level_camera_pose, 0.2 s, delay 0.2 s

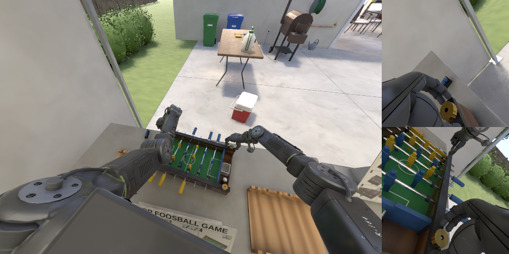R 243 646 416, 0 100 0, -81 0 59, 38, tips 13 14 104, 20 64 105, 5 65 105, -8 34 56, -18 33 49. L -181 647 566, 0 100 0, 95 0 -30, 38, tips 13 -14 105, 20 -65 106, 6 -64 105, -8 -34 55, -18 -33 50. Base. Camera 748, 0 75 66, 100 0 0
R561662354500600500419500559038t500500500i500500500m500500500r500500500l500500500 L455662391500600500595500470038t500500500i500500500m500500500r500500500l500500500 B500500500

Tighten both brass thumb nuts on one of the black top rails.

R561662354500600500419500559032t500505500i500496500m500495500r500500499l500500499 L455661391500600500595500470031t500495500i500507500m500505500
